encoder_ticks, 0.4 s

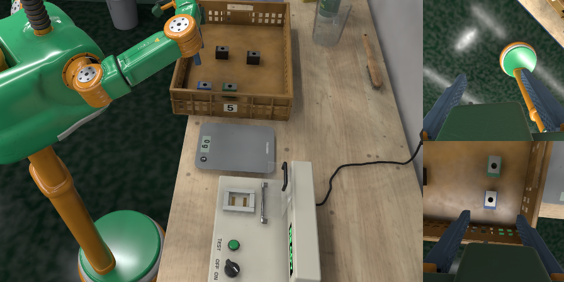R joints 105 18 -90 79 -86 100 -76, 420 -88 174, 11 -12 -99, -69 -72 1, 68. L joints 136 50 -104 81 -64 116 -146, 347 253 289, 0 0 -100, 0 -100 0, 80. Torso joints 855. Camera -112 -825 870, 39 50 -77, 78 -63 -2
3244,2250,1026,2944,1069,3189,1188,68,3592,2612,867,2968,1324,3362,383,80,855

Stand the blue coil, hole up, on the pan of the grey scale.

3144,2257,973,2966,991,3091,1214,56,3592,2612,867,2968,1323,3362,383,80,855
